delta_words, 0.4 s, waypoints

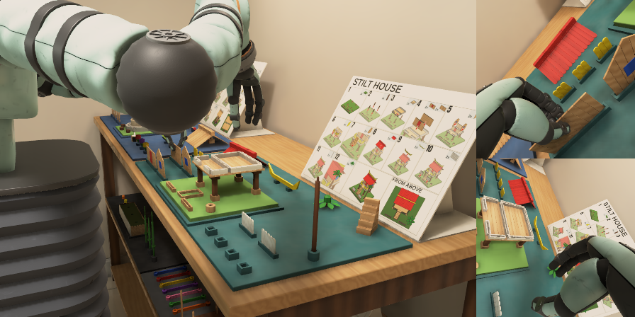R 11 160 785, 0 100 1, 48 -1 88, 40, tips 13 13 104, 18 66 105, 3 65 106. L -176 329 1236, 0 100 0, -91 0 -40, 0, tips 13 -34 104, 18 -45 105, 4 -45 105. Base. Camera 388, 0 28 96, 100 0 0

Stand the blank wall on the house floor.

R right 0 open 1t500500500i500500500m500500500 L up 12 tipaway 0t501493497i499505498m500503499 B500500500
